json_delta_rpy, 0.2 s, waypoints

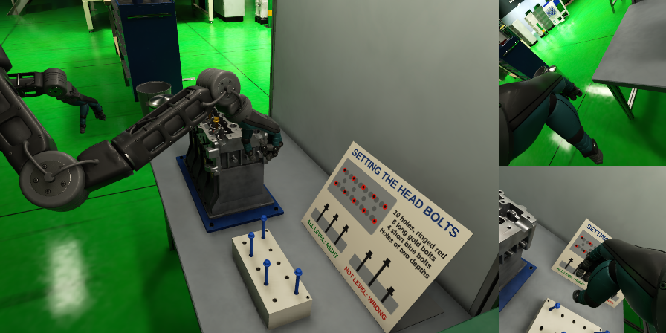R 309 -747 316, 0 0 -100, 64 -77 0, 24, tips 15 27 124, 24 66 126, 6 66 125, -10 40 66. L 576 -4 163, 0 0 -100, -100 0 0, 96, tips 15 12 123, 21 -106 124, 4 -106 125, -13 -107 122. Camera -445 -968 782, 80 26 -54, 31 -95 0

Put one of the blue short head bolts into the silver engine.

{"right": {"position": {"x": -10.1, "y": -10.8, "z": -51.0}, "rotation": {"roll": -0.3, "pitch": -0.1, "yaw": 0.0}, "thumb": {"thumb_x": 0.1, "thumb_y": -0.1, "thumb_z": 0.0}, "ring": {"ring_x": 0.0, "ring_y": 0.1, "ring_z": -0.5}}, "left": {"rotation": {"roll": 0.0, "pitch": 0.0, "yaw": -0.1}}}
